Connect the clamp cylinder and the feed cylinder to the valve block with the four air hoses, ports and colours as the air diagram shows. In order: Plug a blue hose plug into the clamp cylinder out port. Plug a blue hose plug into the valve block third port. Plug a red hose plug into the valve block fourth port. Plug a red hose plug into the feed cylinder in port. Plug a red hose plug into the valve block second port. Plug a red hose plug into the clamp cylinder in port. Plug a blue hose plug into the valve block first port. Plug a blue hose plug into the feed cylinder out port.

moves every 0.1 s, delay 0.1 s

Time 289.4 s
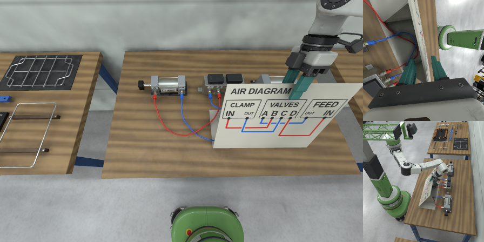C569 R586593307500586450500450414040e622519261 E500569

R500474518e488479512
R500471515e487471511
R500469511501500500509
R500469507506500500500e500476493
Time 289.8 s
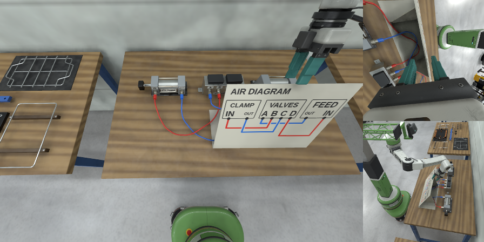C569 R586583314500586450500450414040e618511266 E500569

R500468505512500500532
R500467502515500500500
R500468502515501500539
R500472503513501501500e507479478
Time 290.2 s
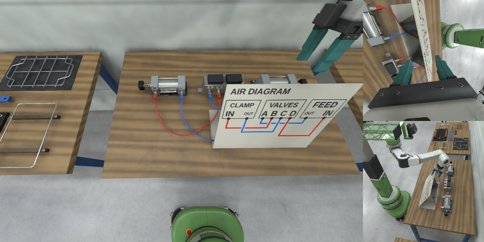C569 R586569316500594465500465406063e619501260 E500569

R500477502510500501526
R500484501506500500500
R500491501504500500500
R500497501
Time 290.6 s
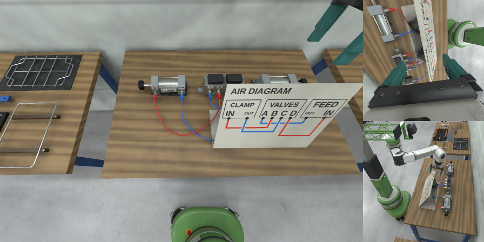C569 R586561317500597478499478403094e622494252 E500569

hold
hold
hold
hold
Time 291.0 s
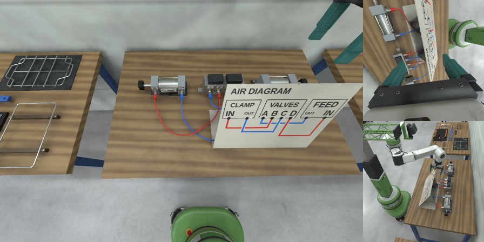C569 R586560317500598479500479402094e622494251 E500569

hold
hold
hold
hold
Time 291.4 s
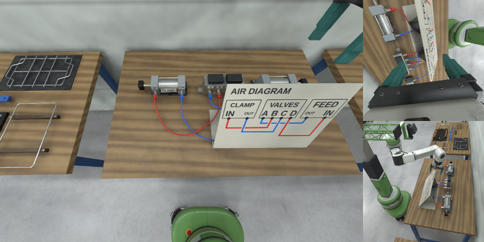C569 R586560317500598479500479402094e622494251 E500569

R500499500
hold
hold
hold
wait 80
done
